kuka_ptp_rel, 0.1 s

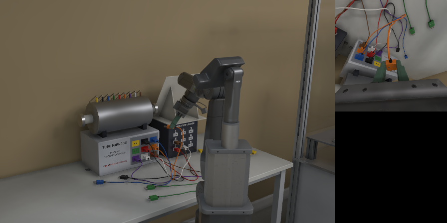R joints -15 7 82 28 78 -68, 444 151 275, 9 50 -86, -98 18 0, 24. Torso joints 330. Base. Camera -1227 218 781, 97 -2 -25, -2 -100 1

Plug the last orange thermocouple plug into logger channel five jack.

PTP_REL {A1 2.55, A2 1.87, A3 -0.55, A4 -0.26, A5 -1.98, A6 0.95}
GRIP(0.1)
